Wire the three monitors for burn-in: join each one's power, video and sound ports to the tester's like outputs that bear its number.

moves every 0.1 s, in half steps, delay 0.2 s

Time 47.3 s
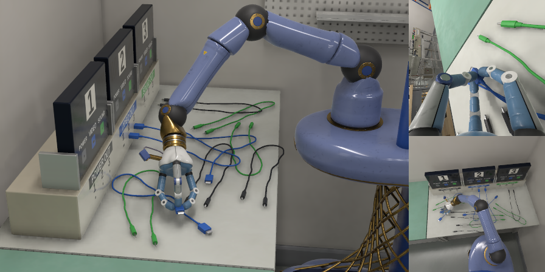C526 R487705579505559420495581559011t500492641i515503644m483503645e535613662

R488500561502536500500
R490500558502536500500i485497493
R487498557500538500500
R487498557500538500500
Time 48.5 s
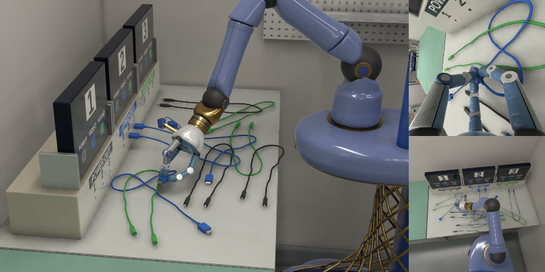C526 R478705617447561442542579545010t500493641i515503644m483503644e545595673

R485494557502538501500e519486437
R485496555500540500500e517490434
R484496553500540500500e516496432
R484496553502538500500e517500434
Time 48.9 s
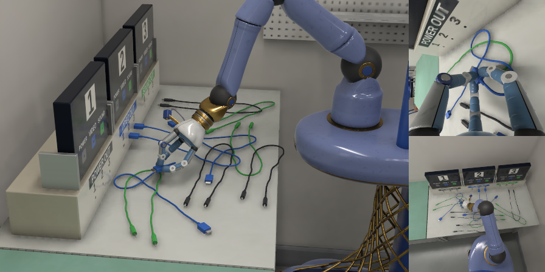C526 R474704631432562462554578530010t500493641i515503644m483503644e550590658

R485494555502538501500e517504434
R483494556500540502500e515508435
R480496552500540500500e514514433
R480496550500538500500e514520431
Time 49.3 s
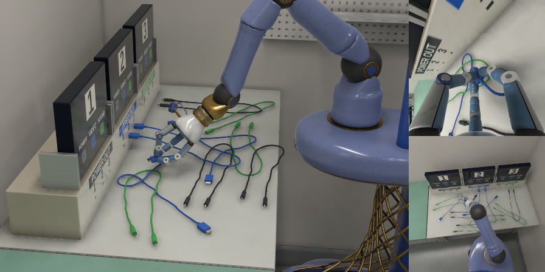C526 R471704642425563479561578516010t500493641i515503644m483503644e552590649

R479498548502538501500e513528429
R468500545502540501500e508536432
R458502537500538502500e501542444
R457502525500532500500
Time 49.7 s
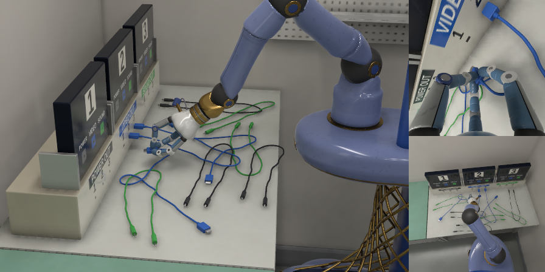C526 R468704655423563501563577499010t500493641i515503644m483503644e554594637

R460502514500526500500
R466502504
R471504501
R482502502
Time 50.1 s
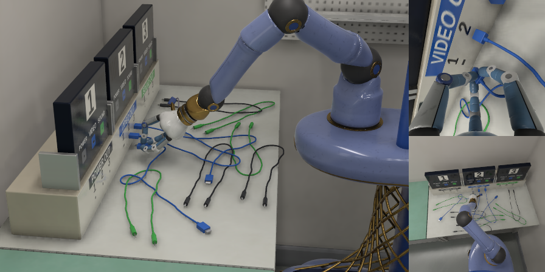C526 R460705662425564519562577484010t500493641i515503644m483503644e553602628

R494500500
R500498498500502502500
hold
hold
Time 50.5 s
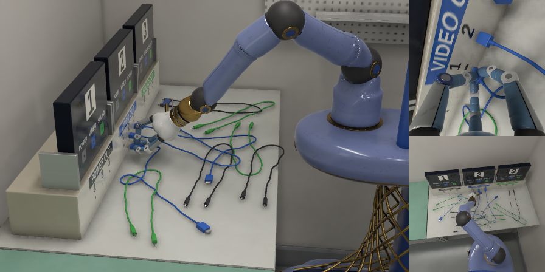C526 R456705662425564520561577483010t500493641i515503644m483503644e552604628

hold
hold
R498500500501494504500
R494500500502486508500
R492498502503484512500
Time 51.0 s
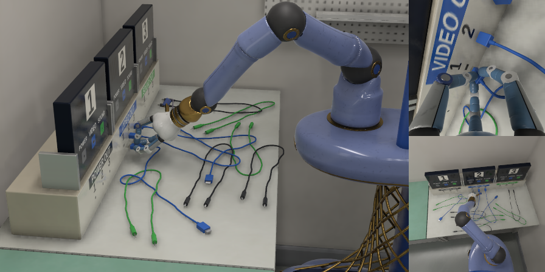C526 R456705662425563521561578483010t500493641i515503644m483503644e552605627

R494498501503486512500
hold
R500500500500496502500
hold
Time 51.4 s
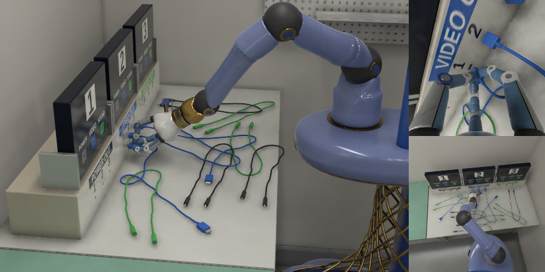C526 R454705662419557514556582490010t500493641i515503644m483503644e550606629

hold
R496500501
R494500501
R492500502500502500500
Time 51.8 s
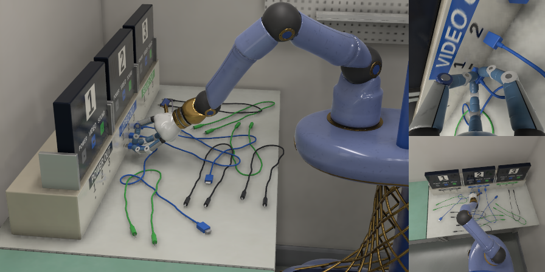C526 R454705662419557513556582491010t500493641i515503644m483503644e550606629

R492500502
R492500500
R490500500
hold
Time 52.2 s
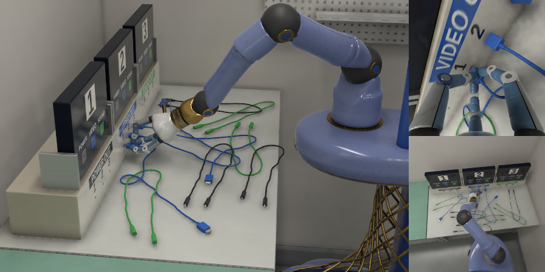C526 R453705662419557514556582491010t500493641i515503644m483503644e549606629

hold
hold
R492500502t500505497i479493488m521494489
R488500501t500506496i477492487m523493487
R486500501
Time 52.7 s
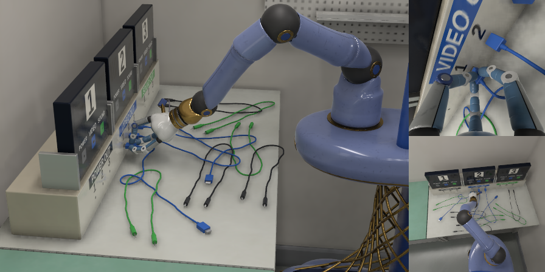C526 R452705662419557514556582491010t500493641i515503644m483503644e549607630

R486500503i477493487
R486500503t500504498
hold
hold
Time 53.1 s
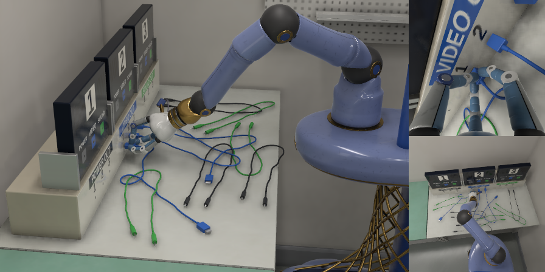C526 R451705662419557514556582491008t500495640i515503644m484503644e548607630

Rt500503498i476493486m523493487
R494500501
R498500500
R502500500
Rm524494487
hold
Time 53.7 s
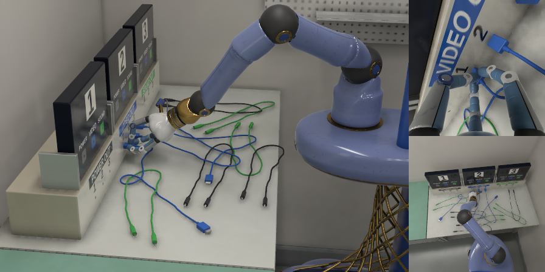C526 R451705663419557514556582491008t500495640i515502644m484502644e548607630

Ri476494487
Rm524495487
Rt500503498i483494490m517494491
Rt500501499i493498497m507499497
Rt500499500i500501500m500501500
R500498500t500499500i501501500m499501500
Rt500498500i501501500m499501500
Rt500497500i501501499m499501499
Rt500492502i504504500m496504500
Rt500485504i509509501m492509501
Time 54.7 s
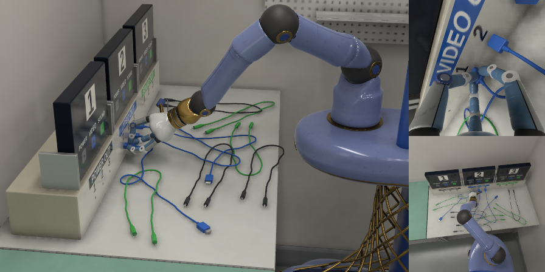C526 R451705662419557514556582491013t500493640i517503645m481503644e549607630

Rt500485505i507509502m493509503
Rt500488504i505507502m497507502
Rt500493502
Rt500495502i501502501
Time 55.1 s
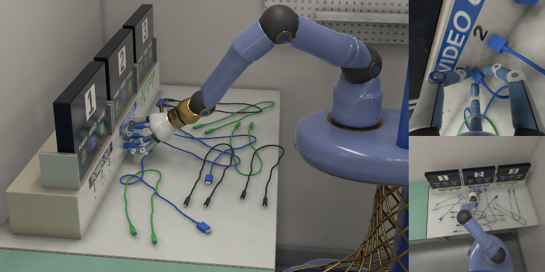C526 R451705662419557514556582491033t500479644i523510645m475510645e548607630

Rt500494501
Rt500494502i500501500
Rt500493502
R500498500t500498502i497499500m502500501
R508488500t500500501i495498498m503499499
R518474500t500510496i484491493m515491493
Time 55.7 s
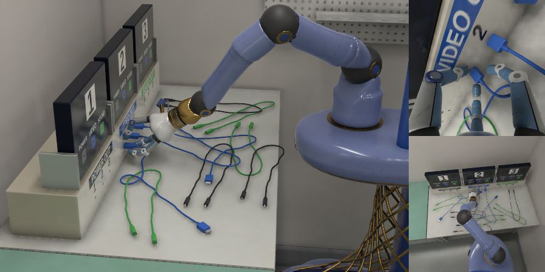C526 R451705662419557514556582491039t500474645i525514647m475514646e549607630

R541460498497506497500t500521490i474485485m526485485
R558452500497516495500t500520490i476486486m524486486e552444487
R567460520496526493500t500490505i512507507m489506507
R569474547498534490500
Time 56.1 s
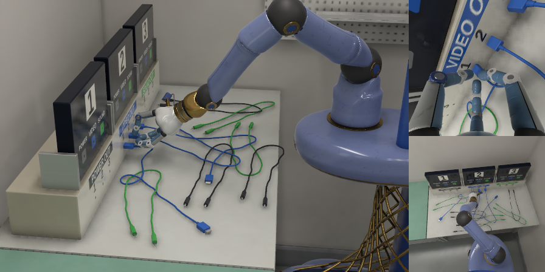C526 R459697662420558517556581487000t500491639i506502637m494502637e556598629

R561490571498538490500i515510508
R550502584498540492500
R544510594500542494500t500500499m498502500
R544510592501542498500t500501499
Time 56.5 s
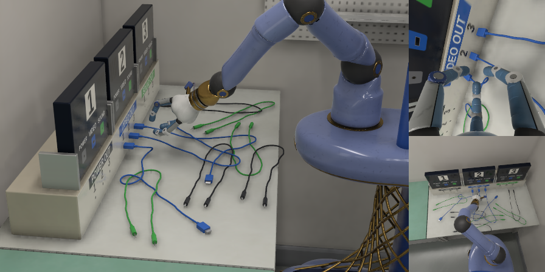C526 R472695676431563534556578470033t500475647i521512647m479512647e562595625

R544510592504540499500t500499500
R544514594504540501500t500499501
R535522590505538505500
R524528581507534504500
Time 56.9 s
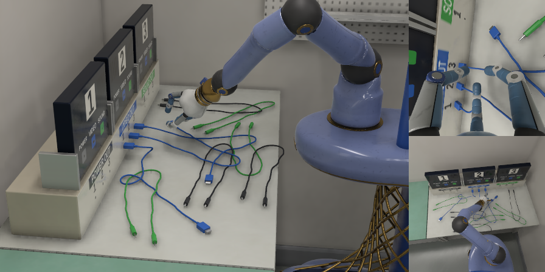C526 R482697696444563553546578456034t500475646i521512647m478513646e559602621

R511530561507526502500
R502530541505516503500
R499518521
hold
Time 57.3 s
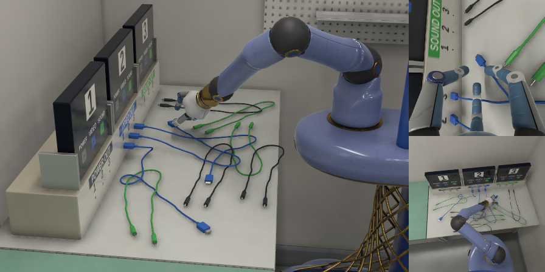C526 R485703710453559565535580452034t500475647i522512647m478513646e553615618

R500500500
hold
hold
hold
R485508522500504500500
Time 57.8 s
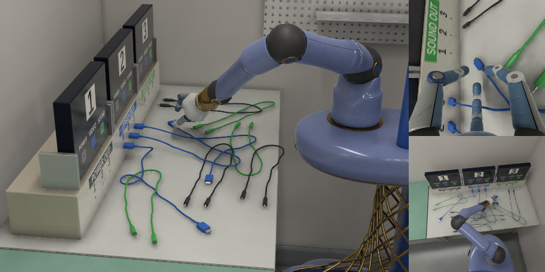C526 R485704711453559566534581452034t500475647i522512647m478513646e552616618

R471518540498508500500
R469530543498508500500
R480534534500504500500
R488532519500502500500
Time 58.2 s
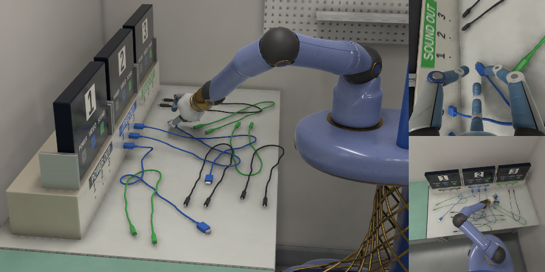C526 R481707716456559567532580450034t500475647i522512647m478513646e548619621

R494524508
R499514502
hold
Ri501505501m499504502
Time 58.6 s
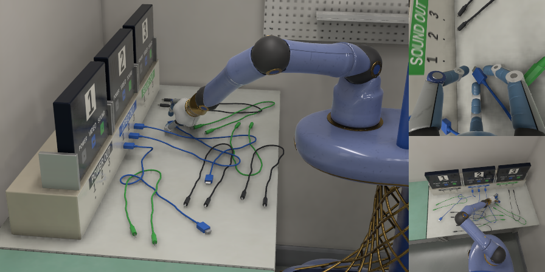C526 R479712720457559568531581450032t500475647i521509646m479510646e544625625

Ri501506501m499506502
Rt500504500i498504502m501504502
Rt500506500i496502501m504502501
Rt500506500m504501501
Rt500506500i495501501m505501501
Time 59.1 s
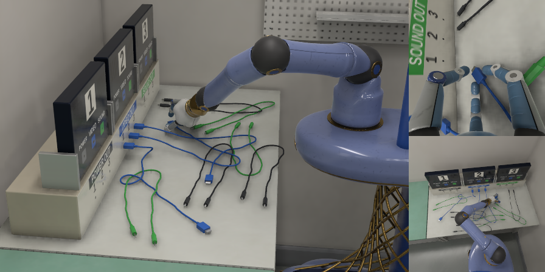C526 R479712720457559568531580450027t500478647i520507646m480508646e544626625

Ri495501501m505501501
Rt500502499i498503500m502503500
Rt500504497i493500497m507500497
Rt500501500i496502500m504502500
R500500500i496502501
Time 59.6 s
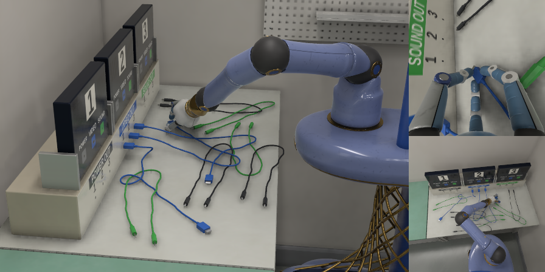C526 R479713720457559568531580450018t500485646i517506646m483506646e543626625

R500494500i495503501m505503501
R500488500i494503500
R500480498i494503499m506502499
R500474498i493501498m507501498
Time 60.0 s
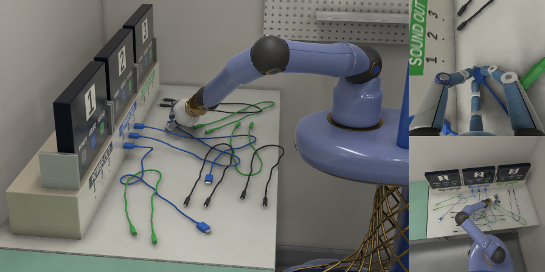C526 R479712720457559568531580450019t500485647i517507648m483508648e544625625

R500472500i493500497m508500497
R500474502i492499497
R500482502m509499497
Ri491498496m509498496
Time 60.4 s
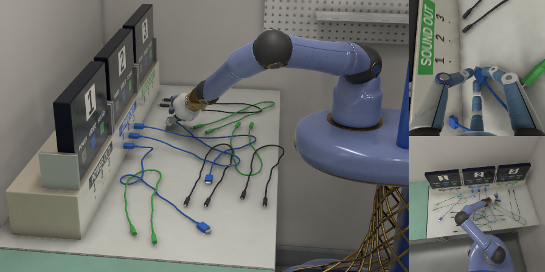C526 R479707720457559568532580450020t500485647i516510648m484510648e545622625

Ri490498496
R500500500m510498496
Ri489498496m510498496
Ri489498495m511497495
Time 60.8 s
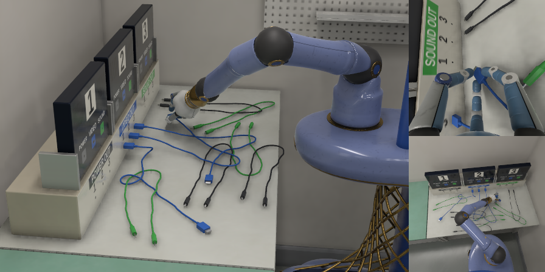C526 R479705720457559568532580450019t500485647i516509648m484509648e545620625

Rt500501500i492498497m508498497
Rt500504498i491495496m509496496
Rt500508496i486493493m514493493
Rt500512494i481490489m519490489
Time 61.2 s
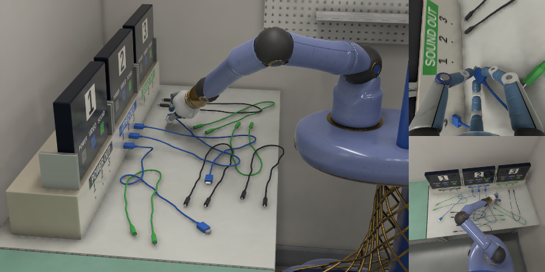C526 R479705720457559568531580450018t500485647i516508648m484508648e545620625

Ri480492489m520491489
Ri481494490
Rt500503499i482495491m519495491
Rt500502499
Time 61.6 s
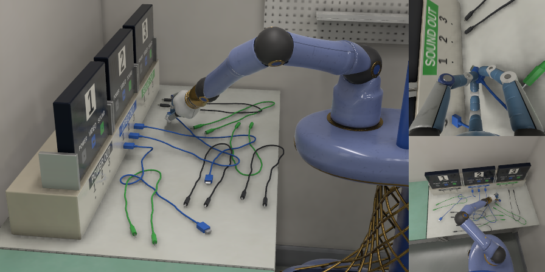C526 R479705720457559568531580450009t500494642i516503646m484503646e545620625

Ri482496492m518496492
R500498498t500502499i483497492m517497492
R498492490500494500500t500501499i484497493m516497493
R495484479500488500500
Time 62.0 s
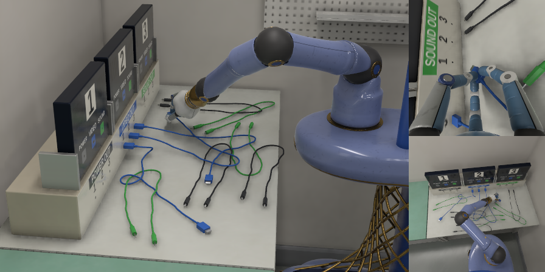C526 R479705720457559568531580450009t500494643i516503646m484503646e545620625

R492474469500482498500i484498493m516498493e516446513
R490466459500476498500e522428521
R488456451498470500500t500502499i483497492m517497492e530420528
R486450446498466500500i482497492m518497492e535418533
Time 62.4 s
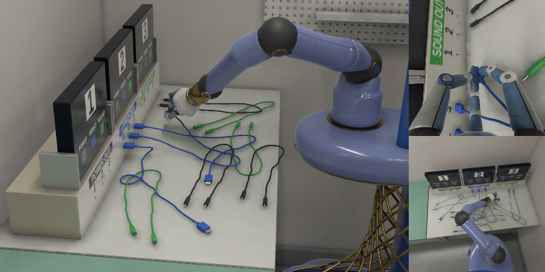C526 R477701714451560563537580453010t500494643i516503646m484503646e548614626

R486448442498464499500
R486450442500464498500
R486450442500464498500
R481450441498464499500
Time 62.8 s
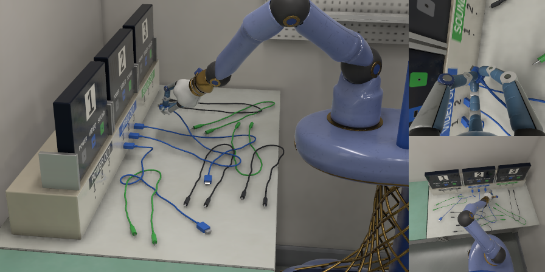C526 R473690700436561547549580465010t500494642i516503646m484503646e557594633

R481450441498464499500e536444545
R479450439498464499500e534450547
R473454443498464499500
R466458453500464498500
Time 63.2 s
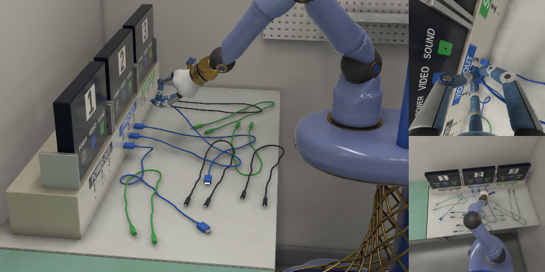C526 R470680689427561531557579476010t500494642i516503646m484503646e563584640

R456468472500470498500
R452480487498476500500m518498492
R456490498498486500500
R470496503
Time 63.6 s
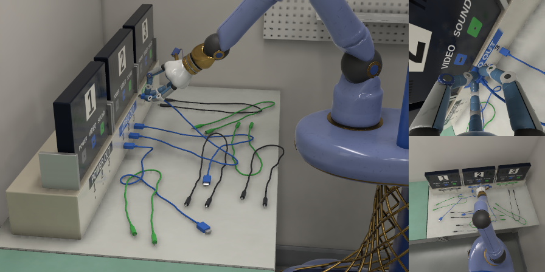C526 R460672679423562512562578491009t500494642i516503646m484504646e565577654

R484500502t500501500i482498492
hold
hold
Ri483498492m517498492
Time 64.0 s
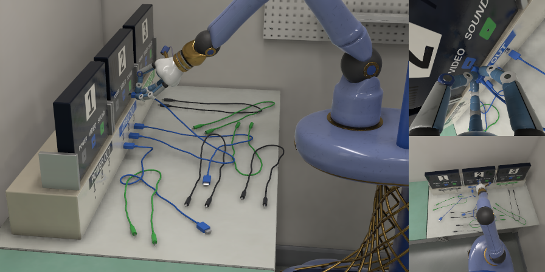C526 R456672679422562510562578492009t500494643i516504646m484504646e563578657

Rt500500499i484498493m517498493
Rt500499500i484499493m516499493
hold
Rt500502500i482498492m518498492
Rt500503499i480496491m520496490
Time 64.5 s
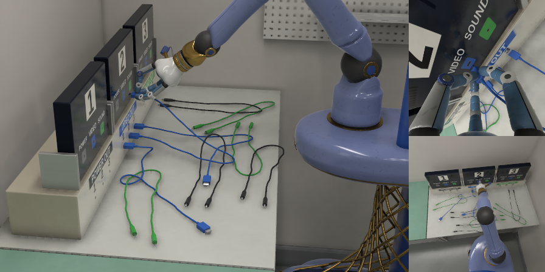C526 R456672679422562510562578492010t500493642i516504646m484504647e563578658

R492500500500500498500
R482502500499500496500t500501499i482497491m519497491
R480502503t500499500i483498492m517498492
R486500501i484499493m517499493
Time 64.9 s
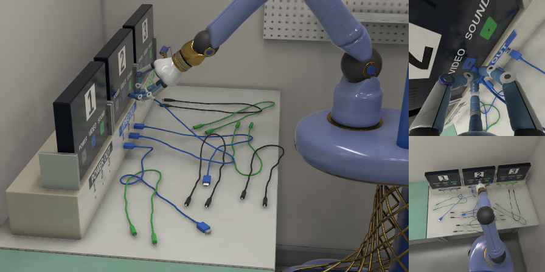C526 R455672679423563509562578492009t500494643i516504646m484504646e563578658

R490498500
R488498501t500501500i483498492m518498492
Rt500502499i483495492m517495492
hold
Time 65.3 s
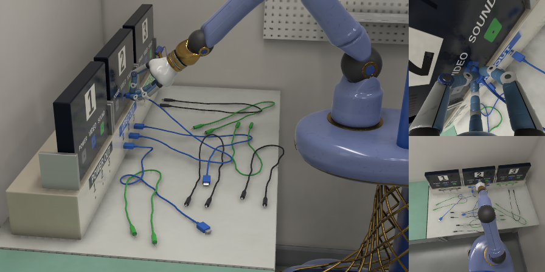C526 R452672680423564509563577492010t500494642i516505647m485505647e560580660

hold
R496500501
R494500501
R490500502
R486500501
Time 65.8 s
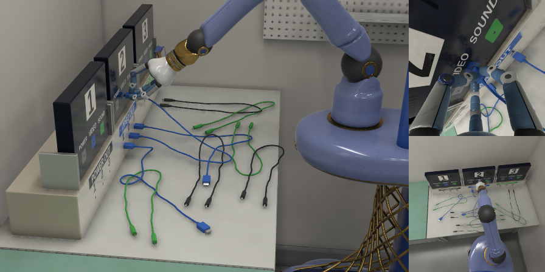C526 R451672680423564509563577492009t500495642i516504646m484504646e560580660

R484500500
R484502500m517495492
hold
R490502500
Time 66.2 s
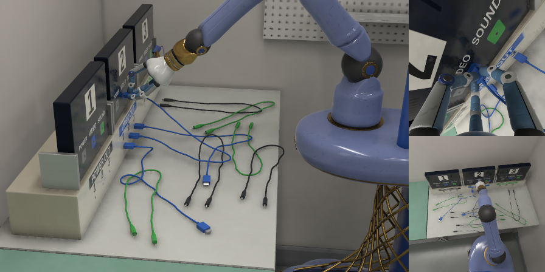C526 R450672680424564509563577492009t500495642i516505646m485504646e560580661

Ri482495492
hold
hold
R500502500
R506502499
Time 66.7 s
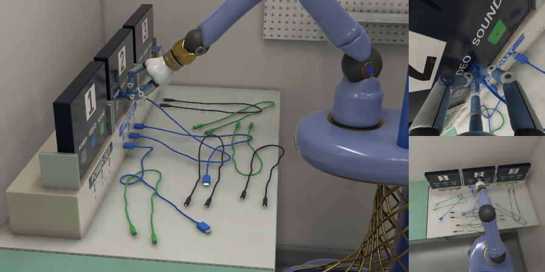C526 R450672680424564509563577492009t500495642i516505646m485505646e559581661

R506502499i481495491m518496491
R504500499i482497492m518497492
Rm517498492
hold
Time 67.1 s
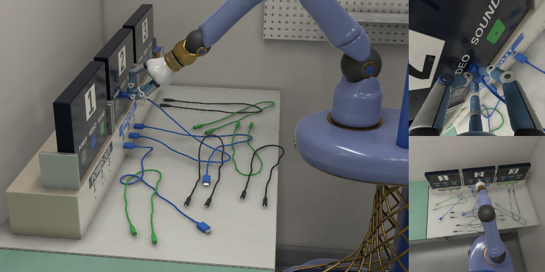C526 R450672680423563509563577492010t500494643i517503647m484503646e560580660

Ri487497494m512497494
Rt500501500i495499499m504499499
Rt500499500i501500500m500501500
Rt500499500i501501500m499501500
Rt500498500i501502500m499501500
Rt500497500i501502500m498502500
Rt500492501i504504500m496504500
Rt500485503i507509500m492508500
Rt500484503m493508500
Rt500488502i504506500m495506500
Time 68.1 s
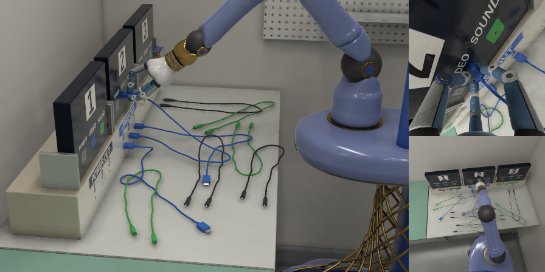C526 R451672680423564509563577492018t500489643i520505647m481505647e560580660

Rm498504500
Rt500495501
Rt500494502i500501500
Rt500494502
